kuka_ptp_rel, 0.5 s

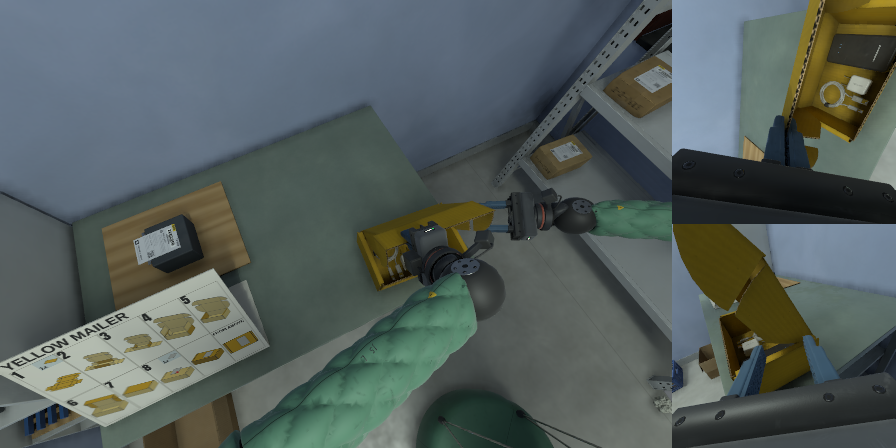R joints 47 52 -77 106 -27 5 -101, 757 -94 930, 49 85 -22, 87 -48 9, 47. L joints 83 49 -99 124 32 -72 -5, 750 141 1059, 70 -5 -72, -71 5 -70, 2. Torso joints 805. Base. Camera 598 350 1655, 37 -13 -92, -40 -91 -3

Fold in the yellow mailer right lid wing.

R: PTP_REL {A1 -9.57, A2 0.07, A3 5.94, A4 5.00, A5 0.04, A6 -13.72, A7 0.97}
R: GRIP(43.5)
L: PTP_REL {A1 -3.87, A2 1.30, A3 -1.05, A4 3.28, A5 -12.30, A6 -1.04, A7 5.05}
L: GRIP(0.4)
